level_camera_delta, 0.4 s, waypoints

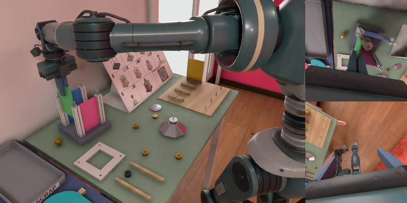R 580 231 910, 0 100 0, 99 0 15, 110. L -308 423 697, 1 100 -1, 63 0 78, 2. Base. Camera 614, 0 55 83, 100 0 0

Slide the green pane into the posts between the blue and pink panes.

R500500500 L500513501500500500498 B500500500
